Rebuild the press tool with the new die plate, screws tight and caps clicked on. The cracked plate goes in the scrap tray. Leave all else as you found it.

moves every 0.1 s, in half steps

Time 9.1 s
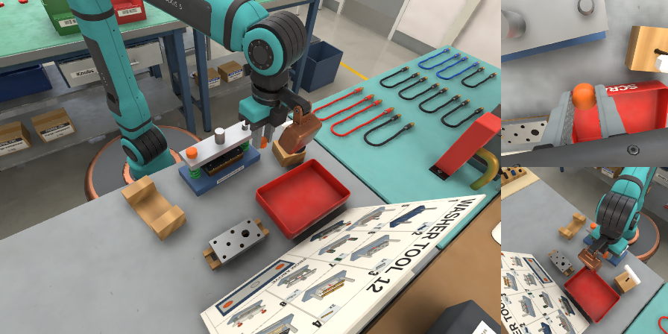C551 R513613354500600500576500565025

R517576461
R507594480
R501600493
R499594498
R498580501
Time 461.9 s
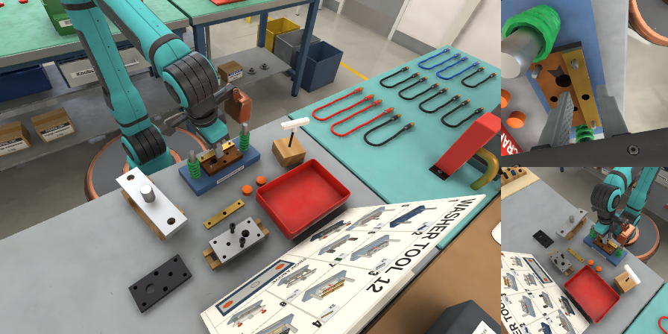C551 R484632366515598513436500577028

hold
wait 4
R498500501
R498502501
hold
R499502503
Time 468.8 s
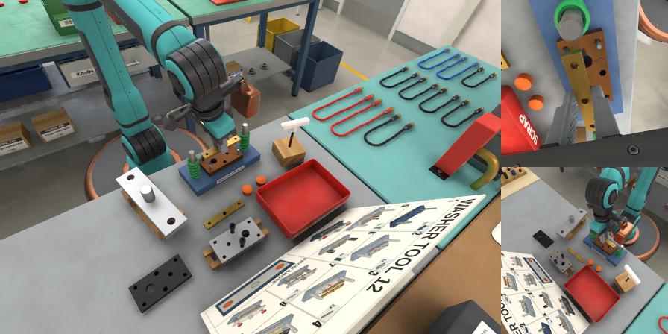C551 R489623360515598513436500577018

R549494440
R543498439
R534500439
R512506440
R491512443
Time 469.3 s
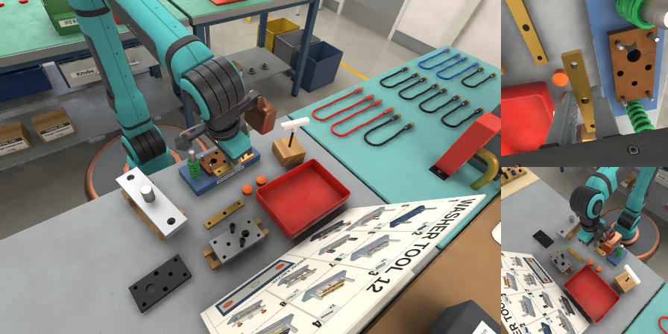C551 R496624347515598513436499577018

R468518444
R455522445
R450528448
R453534453
R462544466
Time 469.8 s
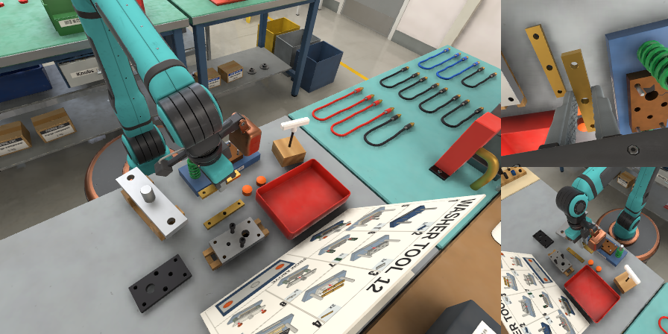C551 R488629337515598513436500577018

R475550480
R485554490
R494548497
R497540499
R498528501
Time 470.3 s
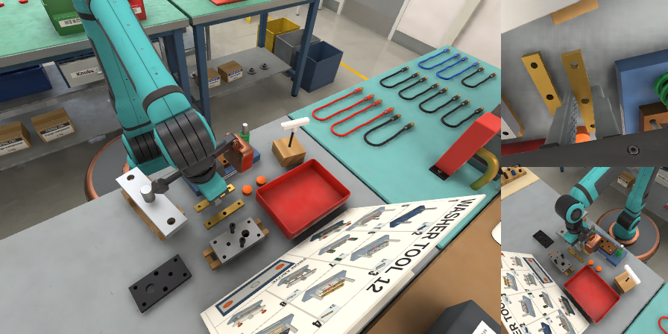C551 R485640334515598513436500577018

hold
R499506503
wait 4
R498498501
R498500501
R498502501
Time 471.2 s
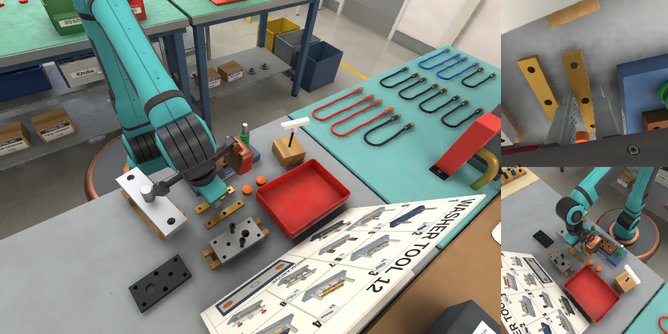C551 R485642334515598513436500577018

R498504501
hold
R500502500
R500502500
R500504500
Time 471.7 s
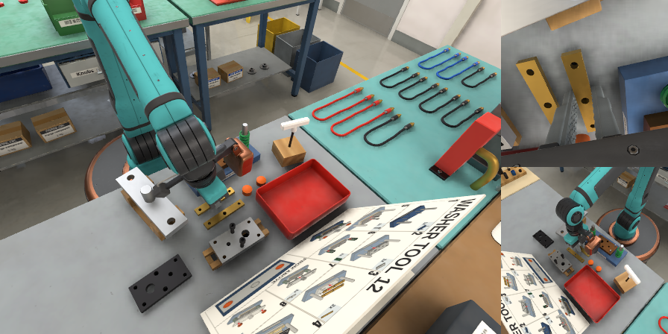C551 R485643334515598513436500577018

R499504503
R499504503
R499502503
R498498501
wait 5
R499498503500500500514
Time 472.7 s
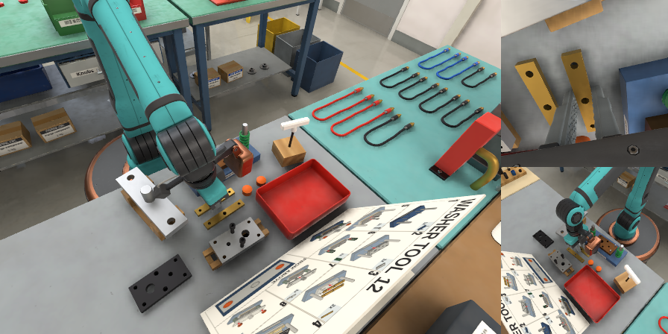C551 R485644334515598513436500577018

R499498503500500500510
hold
hold
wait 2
R500490500
R500482500
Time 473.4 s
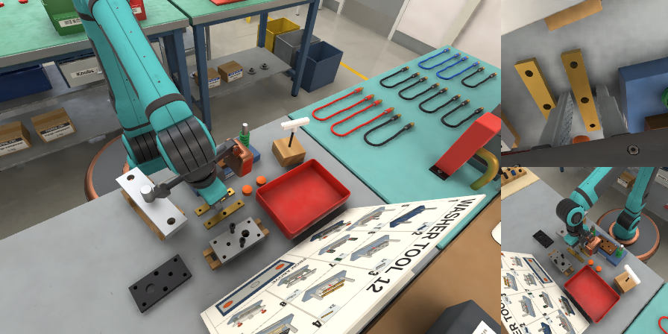C551 R485644334515598513436500577028

R500466500
R499452503
R500434504
R502422508500500500540
R512414516502500496540
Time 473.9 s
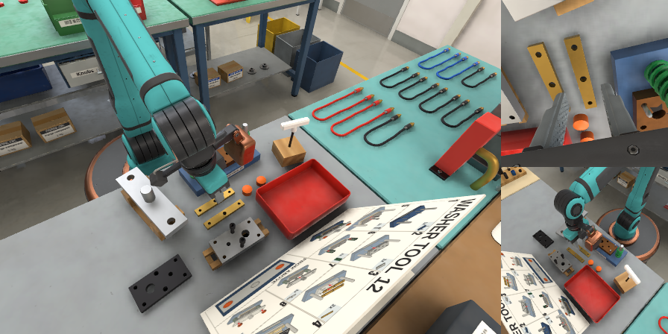C551 R486632334515598513436500577049

R519414529505500493534
R523424544507500489500
R523440561509500488500
R517464578511500487500
R512482590511500487500
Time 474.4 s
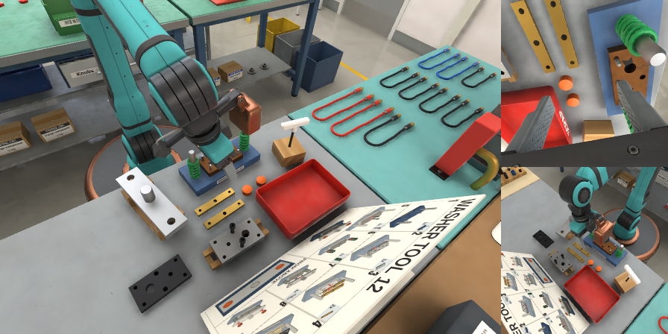C551 R490619345522596518436500577072

R505494598509500488500
R500502597510500490500
R488518583507500492500
R478536563
R480548537
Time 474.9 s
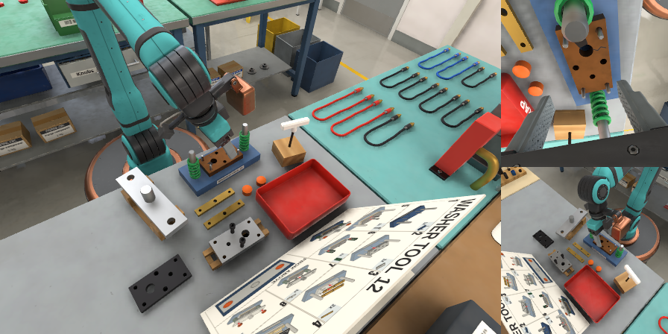C551 R489623362528593523436501577072

R488552519
R496544505
R498532501
R498516501
hold
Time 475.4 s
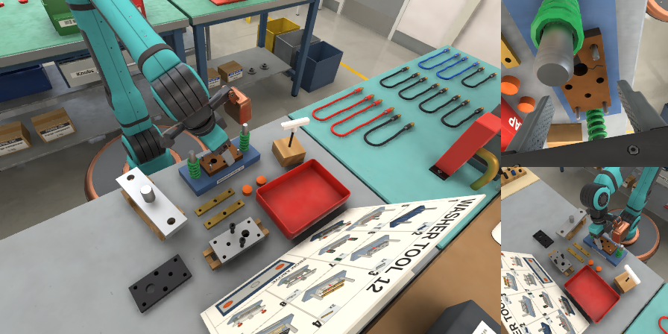C551 R488630363528593523436500577072

hold
hold
R499498503500500500496
R498502504
R498506504
R498510504
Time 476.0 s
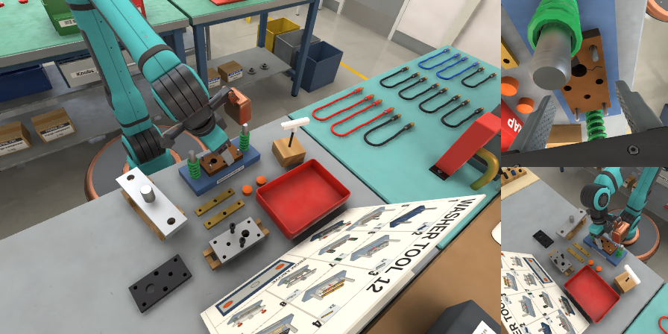C551 R488631364528593523436500577068

R498512501
R498512501
R498512501
R498510501
R498510501
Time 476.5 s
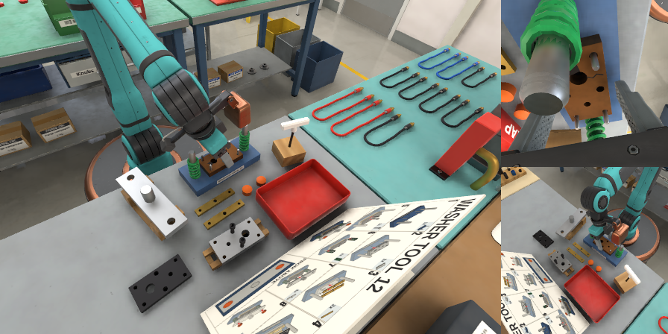C551 R488634364528593523436500577068

R498510501
R498508501
R499508503
R499506503
R499506503
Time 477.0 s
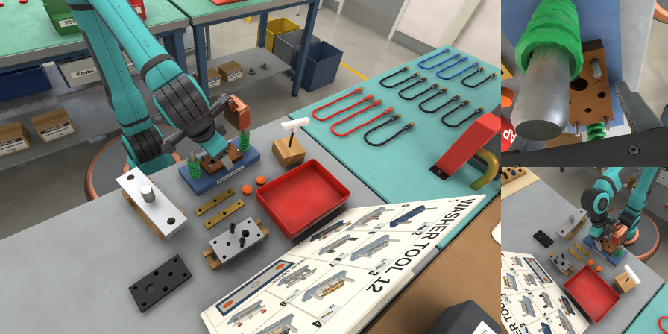C551 R488636364528593523436500577068

R498504501
hold
hold
hold
R498498501500500500460
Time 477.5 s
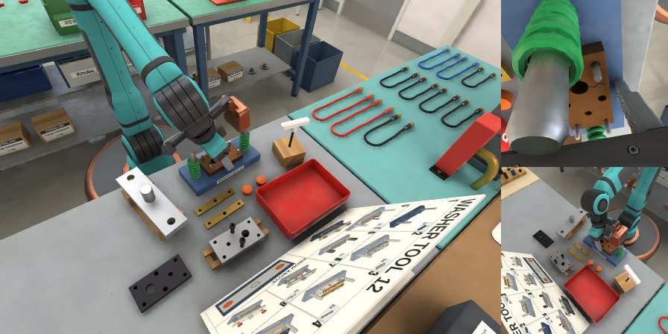C551 R487637364528593523436500577068

R498498501500500500460
R499498503500500500460
R499498503500500500490
R499498503500500500490
R498498501500500500490
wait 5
R501496502
R499494503
R499492503
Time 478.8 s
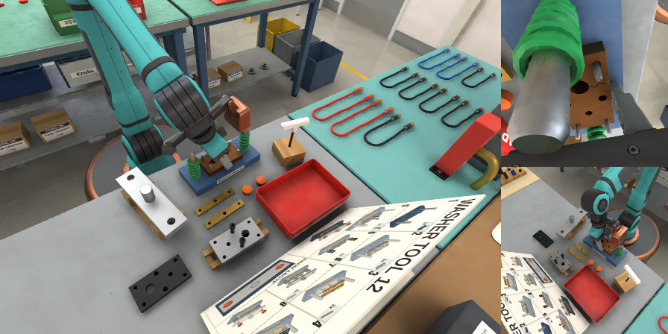C551 R488637364528593523436500577056

R498490501
R498486501
R498484501
R498484501
R498486501
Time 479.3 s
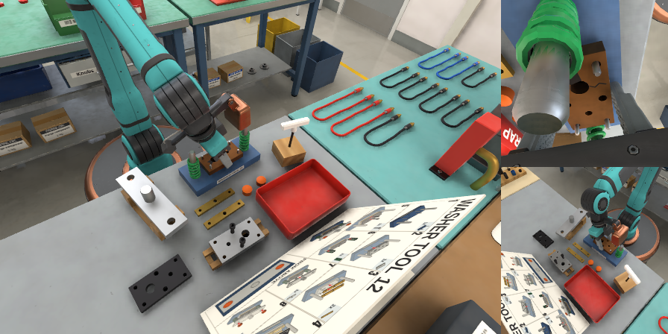C551 R488635364528593523436500577056

R498484501
R498480501
R498478501
R498478501
R498480501
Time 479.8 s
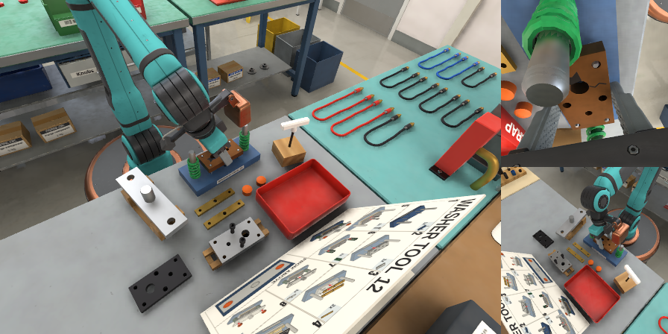C551 R488633364528593523436500577056

R498482501
R498482501
R497482499
R497482499
R498482501
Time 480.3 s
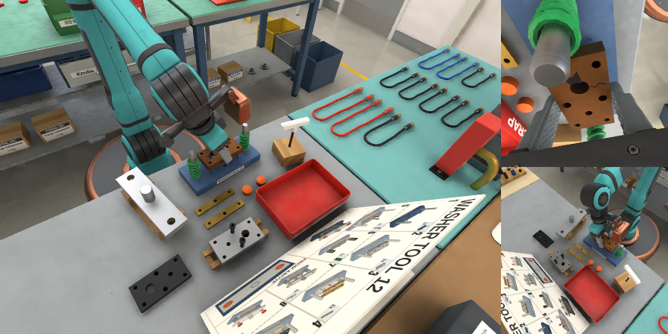C551 R487630363528593523436500577056

R498482501
R498482501
R498482501
R498484501
hold
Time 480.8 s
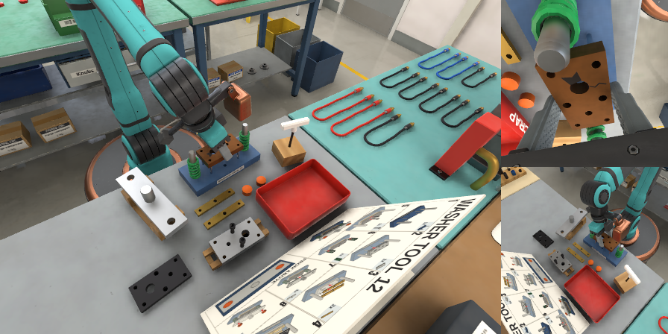C551 R487628364528593523436500577056

hold
hold
R500488500
R501480497
R507468492
R513464483
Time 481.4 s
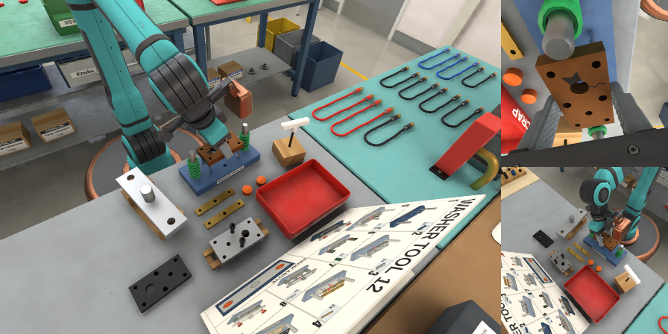C551 R488625363528593523436500577056

R527468466
R541480451
R552488438
R558492432
R560492431
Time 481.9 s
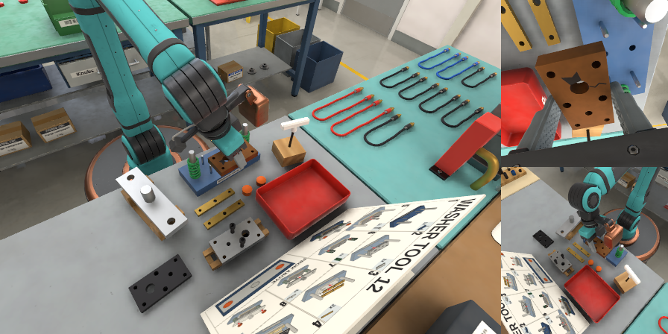C551 R498622352527593523436500577056

R563494437
R570494449
R578496463500502500500
R584496478500504500500
R589498486
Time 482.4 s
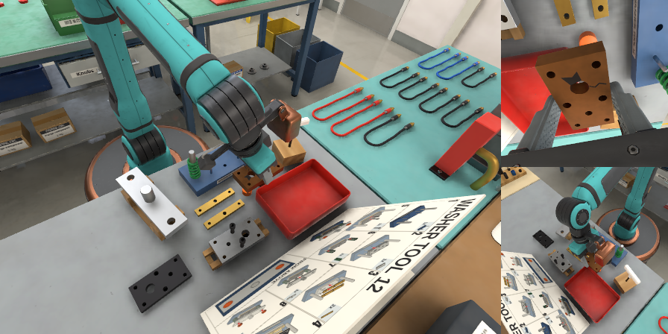C551 R513622342527593523437499578056

R591498490501504497500
R592496491501504497500
R592498491501506497500
R589498491
R578510492499504498500
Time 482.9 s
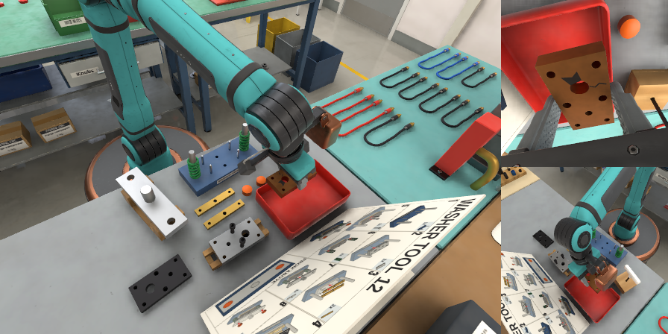C551 R533623340528593522439500579056

R564522496
R542542497
R522558502500502500500
R505564501
R498558501
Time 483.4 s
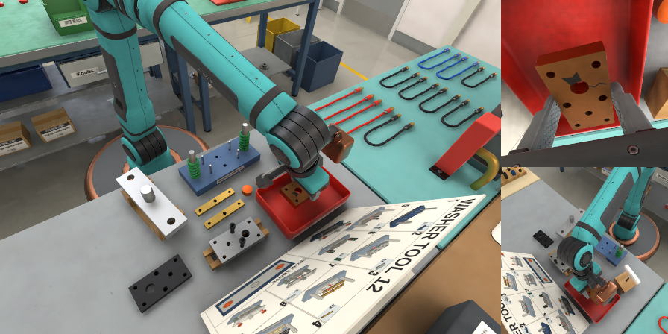C551 R541635340529593521441500580056

R496542500
R496526500
R496512500
hold
hold
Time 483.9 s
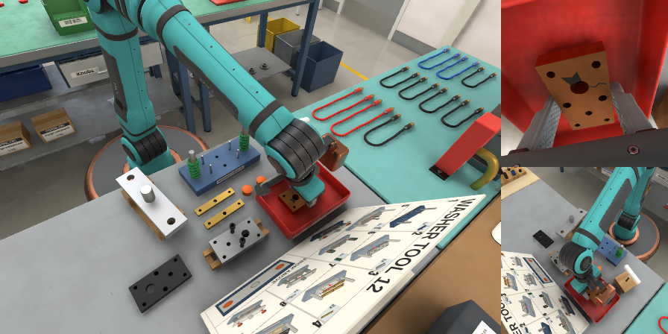C551 R540640339529593521441500580056

hold
hold
hold
hold
R497490499
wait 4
R497494502
R497496502
R497498502
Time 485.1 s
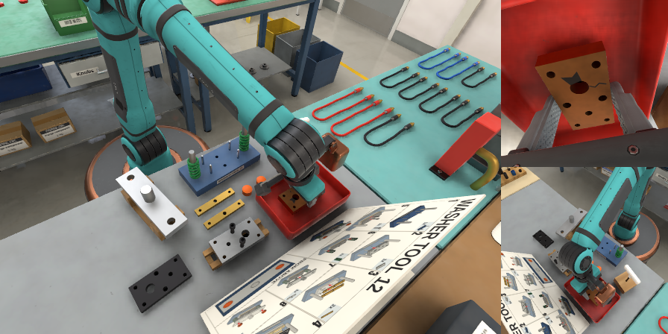C551 R540640339529593521441500580056

R497500499
R497500499
R497500499
R498498501
R498498501
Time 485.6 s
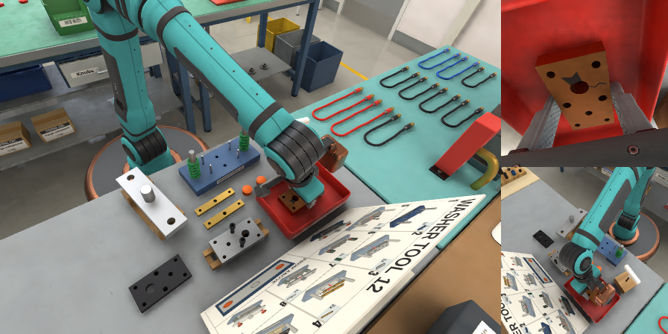C551 R540641339529593521441500580056

R498498501
R497500499
R496500500
R496500500
R496500500500500500500
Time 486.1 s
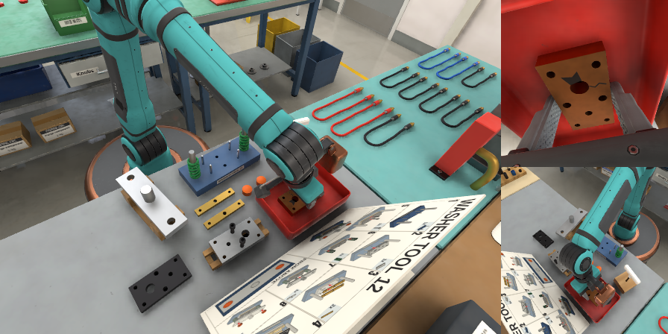C551 R540642339529593521441500580056

R497502499
R497494499
hold
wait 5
R498500501500500500514
hold
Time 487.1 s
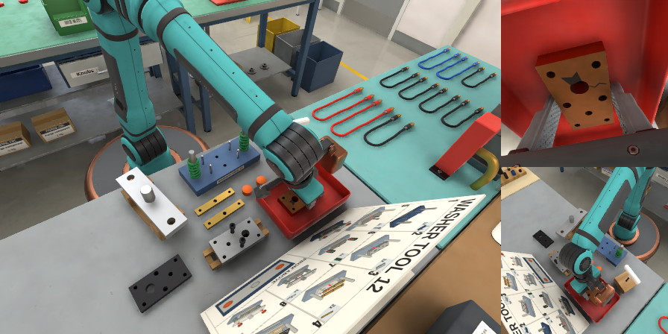C551 R540642339529593521441500580056

hold
hold
hold
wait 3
R498490501
R498482501
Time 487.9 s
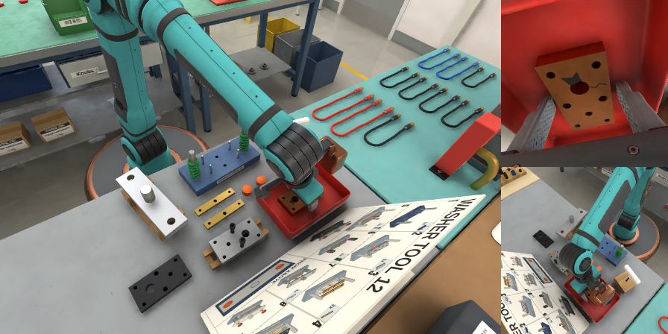C551 R540642339529593522440500580070

R498466501
R498452501
R498434501
R496422500500500500460
R490418494500500500460
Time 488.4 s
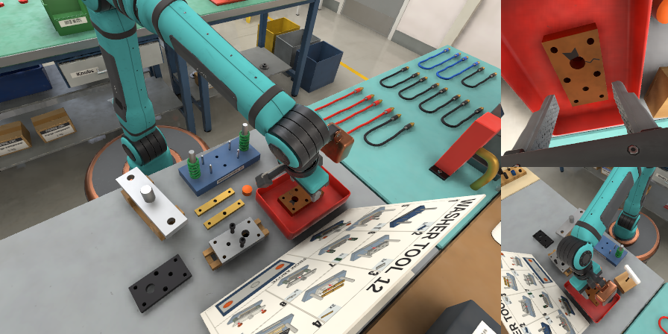C551 R540631339529593521440500580051

R479424484499500503464
R463440468495500507500
R447458452491500512500
R435474438488500516500
R426484431487500517500
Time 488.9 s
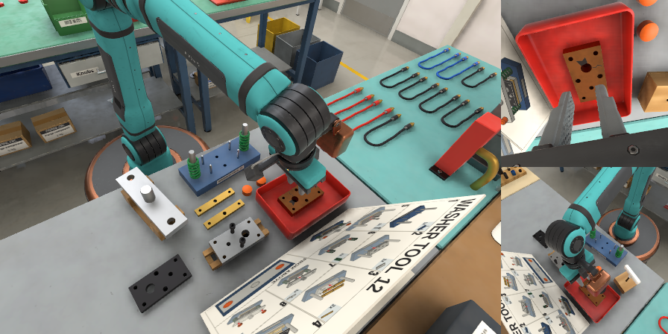C551 R532621331523596517440500580026

R423490426487500517500
R421490426487498517500
R421492426488498519500
R419492426486500520500
R419492426486500520500
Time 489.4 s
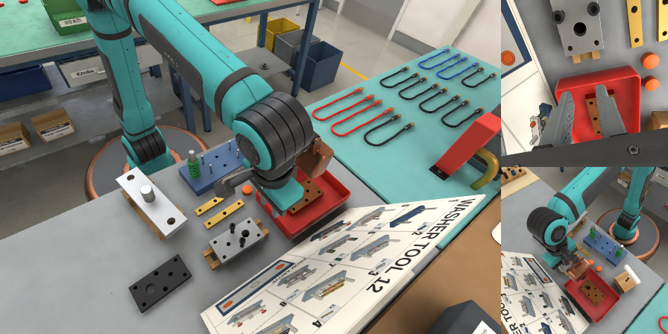C551 R516619315511599508440500580026

R419492426485500518500
R428500435488500516500
R442512446490500515500
R461528464
R480538481
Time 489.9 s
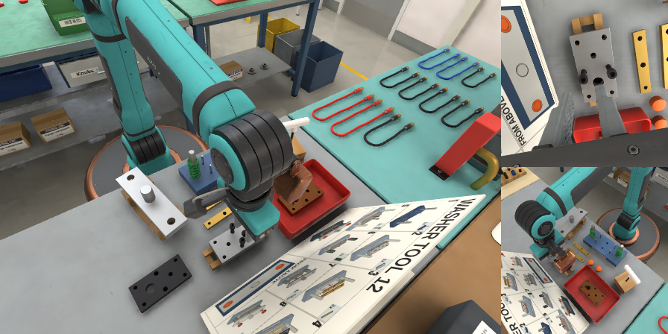C551 R503622304501600501440499580026

R492536493
R497528499
R498516501
hold
hold
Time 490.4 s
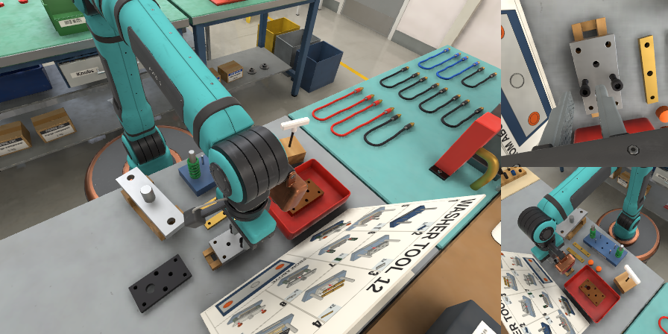C551 R503627303500600501440499580026

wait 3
R499498503
hold
hold
R501498502500500500496
R501502502
R499506503
R499510503
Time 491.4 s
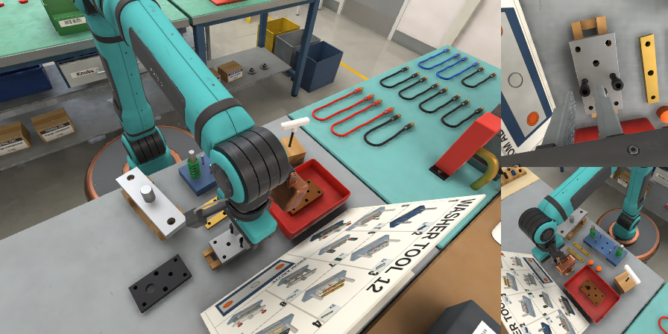C551 R503628303500600501440499580022

R498510504
R499512503
R497512502
R498512501
R498510501
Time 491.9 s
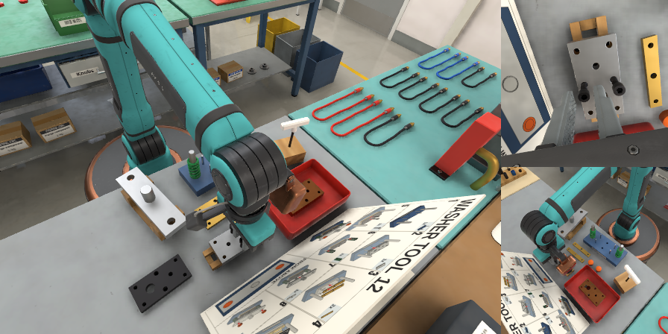C551 R503630303500600501440499580022

R499508503
hold
hold
hold
R498498501497498499478
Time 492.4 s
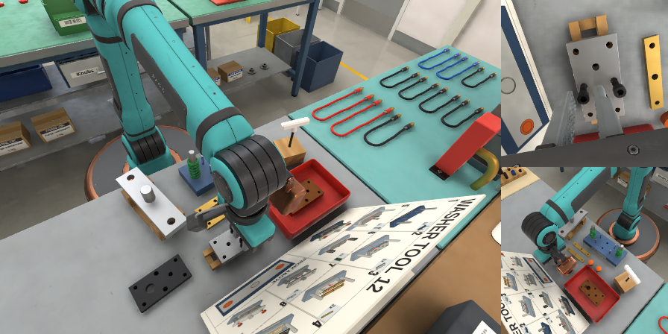C551 R503631304500600501440499580020

hold
hold
R498498501500500500500
hold
hold
R498490501
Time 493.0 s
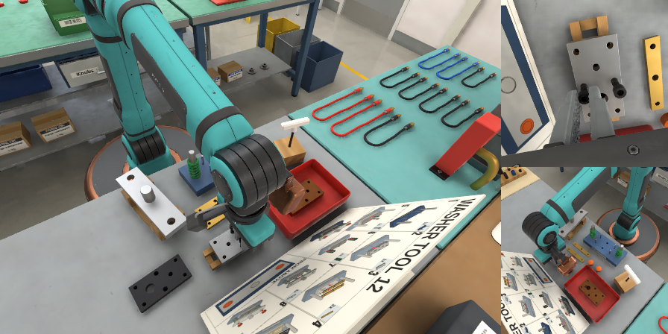C551 R503631304500600500440500580012

R498484501
R498474501
R498470501
R498466501
R498464501
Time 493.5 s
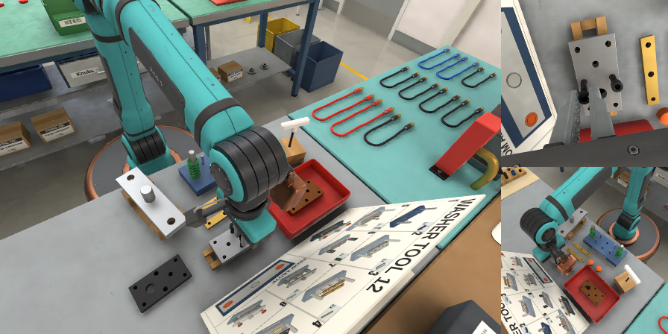C551 R503627304500600500440500580012

R496458500
R489456497
R470464485
R450476473500498500500
R433490462
